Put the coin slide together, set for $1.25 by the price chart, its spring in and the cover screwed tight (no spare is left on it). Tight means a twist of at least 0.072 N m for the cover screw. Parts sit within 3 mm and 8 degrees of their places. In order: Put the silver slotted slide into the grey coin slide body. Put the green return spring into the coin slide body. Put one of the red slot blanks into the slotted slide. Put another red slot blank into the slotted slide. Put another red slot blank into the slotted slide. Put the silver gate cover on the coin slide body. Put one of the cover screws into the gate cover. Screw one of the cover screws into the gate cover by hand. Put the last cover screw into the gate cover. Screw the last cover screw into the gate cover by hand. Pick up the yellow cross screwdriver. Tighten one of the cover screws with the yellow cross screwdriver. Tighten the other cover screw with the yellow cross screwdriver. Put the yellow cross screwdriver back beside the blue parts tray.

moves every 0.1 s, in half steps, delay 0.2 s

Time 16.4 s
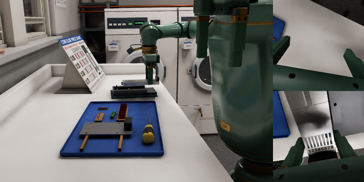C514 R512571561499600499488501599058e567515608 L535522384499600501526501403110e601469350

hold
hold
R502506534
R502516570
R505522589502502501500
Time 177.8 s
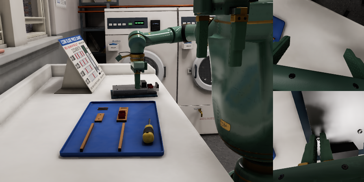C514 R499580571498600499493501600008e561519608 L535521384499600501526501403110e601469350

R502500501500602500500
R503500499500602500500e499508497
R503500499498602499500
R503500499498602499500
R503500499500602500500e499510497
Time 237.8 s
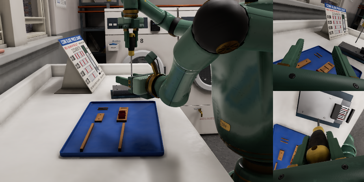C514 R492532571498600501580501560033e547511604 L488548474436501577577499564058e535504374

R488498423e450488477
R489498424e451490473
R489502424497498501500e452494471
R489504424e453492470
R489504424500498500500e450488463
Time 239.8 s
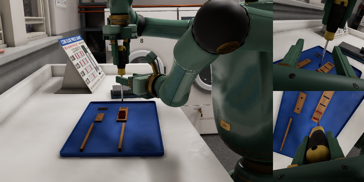C514 R486539489499600500578501563033e499508558 L488548474436501577577499564058e535504374

R520510451e490498460
R519506463498498499500
R517506470
R512504477
R511504486
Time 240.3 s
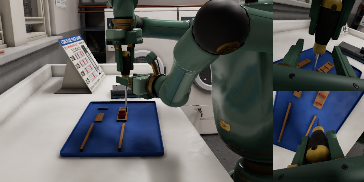C514 R490541475500600499577501563033e495509545 L488548474436501577577499564058e535505374

hold
hold
hold
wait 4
L502500501500500500460
L502500501500500500460
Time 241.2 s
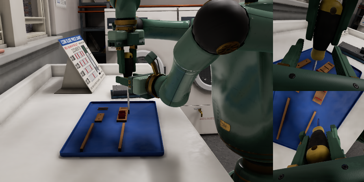C514 R491542473500600499577501564033e495510542 L488548474436501577577499564058e535504374

L502498501500500500460
L500498500500500500490
L500498500499500502490
L500498500499500502490
hold
L502498501500500500500
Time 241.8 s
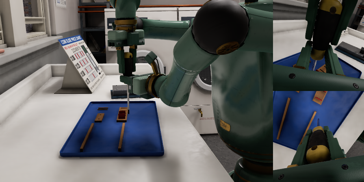C514 R491542472500600499577501564033e495510542 L488548474436501577577499564026e535504374

hold
hold
hold
R503500499500500500529
hold
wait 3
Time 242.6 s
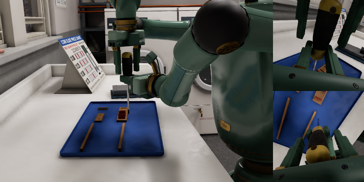C514 R491542472500600499577501564061e495510542 L488548474436501577577500564026e535504374

hold
R502488501
R502470501
R502450501
R502436501
R501430503 L501500498
R500432507
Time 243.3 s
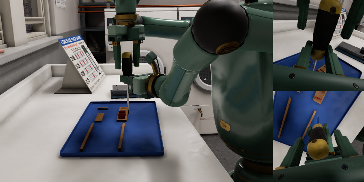C514 R492537473500600499577501564062e495506542 L488548474436501577577500564026e535504374

R499440523
R501450550 L502498501
R504466572
R510484580502500501500
R513494580
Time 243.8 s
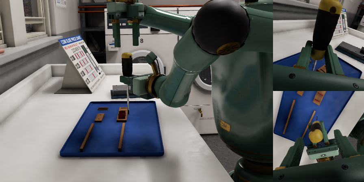C514 R491521478500600499577501564062e498494545 L488548474436501577577500564026e535505374

R513498580
R513498580
R515498581502498501500e541494574
R516496579
R516496579
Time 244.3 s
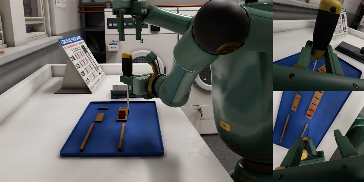C514 R494519498499600499577501564062e505494564 L488548474436501577577500564026e535504374

R514498564
hold
R503498507
hold
hold
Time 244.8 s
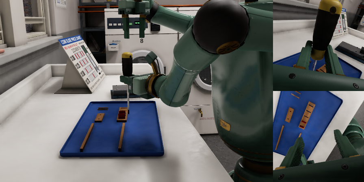C514 R497518515498600499577502564062e515494579 L488548474436501577577500564026e535504374

L502500497502488489500
L503500492507476478500
L505502489510472473500
L505504489510472473500
L503504488507472474500
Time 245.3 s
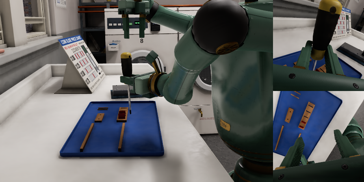C514 R497518515499600500577501564062e515494579 L488549473430504572571493570026e535505374

L502504489507472474500e492502512
L504504491509472475500e490504515
L505504489510472473500
L507504490508472472500
L505506489507470474500
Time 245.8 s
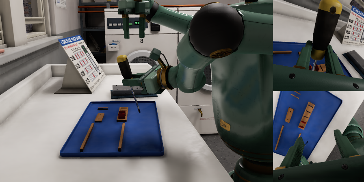C514 R497518515499600500577501564062e514494579 L489550470417518553548472583026e533506377

L507508490509470475500
L508508488510472473500
L508508488508472472500
L509508489507472474500e489498524
L508508491509472475500e490496522
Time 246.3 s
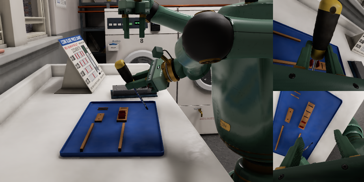C514 R497518515499600500577501564062e514494579 L491552467412535533516457589026e531510381

L509510489509472475500e492494523
L509512489508472472500
L509510489508470472500
L511512490508470472500
L511514490507472474500
